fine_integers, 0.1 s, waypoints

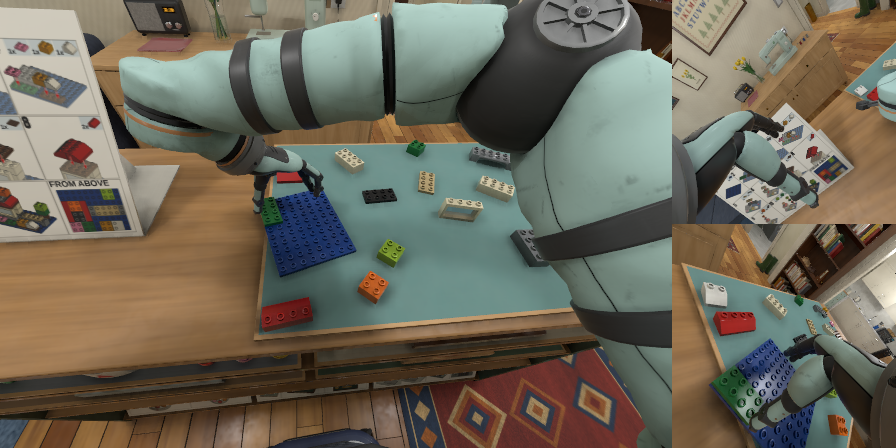R 549 14 56, 0 0 -100, 39 -92 0, 81, tips 13 -11 103, 18 88 105, 3 90 105. L 504 278 332, 0 0 -100, -100 0 0, 81, tips 13 10 103, 18 -89 104, 3 -90 105. Base. Head -9 32. Camera 252 -12 345, 62 -13 -77, -14 -99 5
54942,1358,5602,30761,6250,-19,8060,1289,-1064,10308,1768,8827,10452,318,8960,10500,50391,27774,33183,22199,-22183,-2,8060,1270,1031,10332,1783,-8903,10426,347,-8952,10525,0,0,0,-1490,5512

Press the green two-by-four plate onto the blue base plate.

54118,2467,5602,29538,10746,7,8060,1303,-1080,10304,1791,8903,10417,323,8982,10497,50338,27832,33196,22215,-22195,-2,8060,1270,1031,10332,1783,-8903,10426,347,-8952,10525,2,-20,-3,-1443,5443
